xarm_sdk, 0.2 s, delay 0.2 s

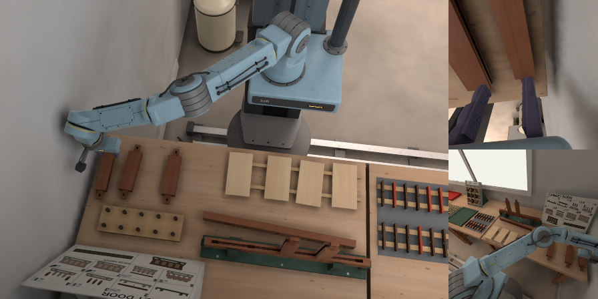R 469 -560 80, 1 0 -100, 4 -100 0, 42. Base. Camera 940 -58 1287, -40 -8 -91, -14 99 -2
arm.set_servo_cartesian([469.4, -560.5, 80.5, 179.7, -0.8, 2.4])
arm.set_gripper_position(500)
base.move(0.0, 0.0, 0.0)

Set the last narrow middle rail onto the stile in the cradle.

arm.set_servo_cartesian([467.9, -563.4, 73.7, 176.7, -0.5, 2.5])
arm.set_gripper_position(559)
